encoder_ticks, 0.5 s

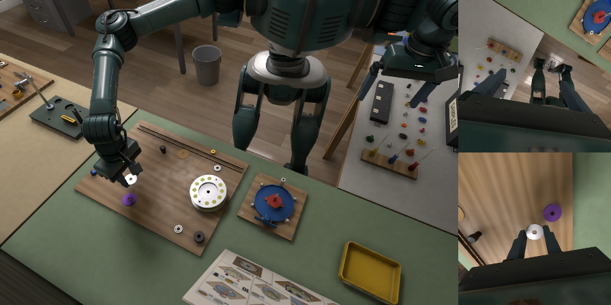R joints 68 59 -79 78 -100 80 -55, 501 -406 53, 0 -1 -100, 96 -26 0, 34. L joints 98 65 -72 139 -68 103 -102, 279 221 277, 0 0 -100, 0 -100 0, 110. Torso joints 405. Base. Camera 802 -73 681, -58 -10 -81, -19 98 2
2821,2716,1149,2938,912,2957,1418,34,3168,2782,1224,3629,1272,3224,883,110,405,0,0,2048

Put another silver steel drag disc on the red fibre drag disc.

2843,2580,1146,3090,867,3030,1698,23,3168,2783,1224,3629,1272,3224,882,110,405,0,0,2048
